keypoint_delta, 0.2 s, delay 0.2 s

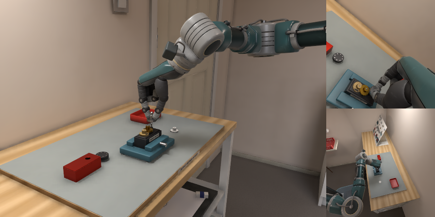R -24 215 641, -4 100 2, -86 -5 51, 0, tips 15 36 124, 16 56 126, 6 44 64, -10 41 57, -22 41 52. Base. Camera 318, 1 30 95, 100 -2 0

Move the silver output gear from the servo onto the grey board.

R475493438t501509497i502490497m500501498r499503499l500500500
